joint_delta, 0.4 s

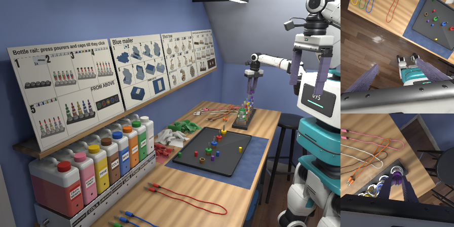R joints 75 118 -74 56 93 -91 19, 65 -815 1045, 2 -9 -100, -98 -19 0, 30. L joints 148 35 -98 88 -41 115 -118, 331 173 1337, 0 0 -100, 0 -100 0, 128. Torso joints 406. Base. Camera 886 967 1548, -11 -93 -34, -99 12 0

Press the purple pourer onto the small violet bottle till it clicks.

R513496473496505516497490 L500495500497501500501500 B500500500
